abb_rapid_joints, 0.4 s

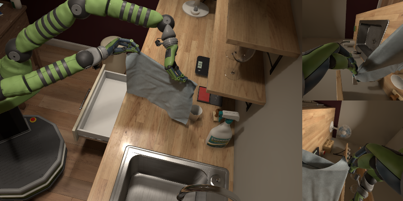R joints -48 101 87 38 -64 9 -104, 394 699 1229, 56 82 -15, -78 58 25, 0, tips 15 41 145, 26 46 145, 6 41 144. L joints 53 29 8 54 41 61 -143, 640 795 1230, 64 40 -65, -53 85 0, 0, tips 15 -33 146, 23 -45 144, 7 -42 145. Torso joints 524. Camera 1200 160 2098, -48 40 -79, 54 84 10
T_ROB_R: MoveAbsJ [-47.6,100.6,87.0,38.3,-64.0,9.3,-104.3], vmax, fine, tool0;
T_ROB_R: g_MoveTo 0.0;
T_ROB_R: Set_thumb [14.8,41.0,145.2];
T_ROB_R: Set_index [25.6,46.1,145.1];
T_ROB_R: Set_middle [5.9,41.1,143.8];
T_ROB_L: MoveAbsJ [53.4,29.0,7.7,54.0,40.6,60.6,-143.0], vmax, fine, tool0;
T_ROB_L: g_MoveTo 0.0;
T_ROB_L: Set_thumb [15.0,-32.5,146.2];
T_ROB_L: Set_index [23.1,-44.5,144.4];
T_ROB_L: Set_middle [6.6,-42.5,144.6];
Set_torso [523.8];

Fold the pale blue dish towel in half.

T_ROB_R: MoveAbsJ [-44.7,97.8,80.7,42.6,-63.7,11.2,-97.1], vmax, fine, tool0;
T_ROB_R: Set_thumb [16.4,54.6,143.3];
T_ROB_R: Set_index [21.0,35.1,140.1];
T_ROB_R: Set_middle [5.7,36.4,141.9];
T_ROB_L: MoveAbsJ [52.5,28.1,7.8,57.9,40.5,58.2,-143.2], vmax, fine, tool0;
T_ROB_L: Set_thumb [16.0,-48.1,145.1];
T_ROB_L: Set_index [20.4,-35.2,140.1];
T_ROB_L: Set_middle [5.5,-35.7,141.0];
